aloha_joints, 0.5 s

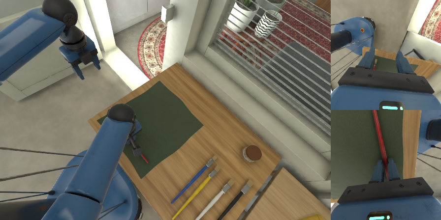R joints -38 2 72 0 -74 -52, 352 -6 17, 0 0 -100, -100 0 0, 17. L joints 8 -9 110 0 -101 -93, 375 259 160, 0 0 -100, 100 9 0, 60. Torso joints 841. Base. Camera 293 -200 679, 35 27 -90, 76 -65 9
[0.146, -0.159, 1.915, -0.002, -1.758, -1.627, 0.64, -0.658, 0.033, 1.256, -0.001, -1.287, -0.914, 0.18, 0.841, 0.000, 0.000, 0.000]

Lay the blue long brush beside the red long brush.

[0.146, -0.159, 1.915, -0.002, -1.758, -1.627, 0.64, -0.655, 0.007, 1.349, -0.001, -1.354, -0.913, 0.18, 0.841, 0.000, 0.000, 0.000]
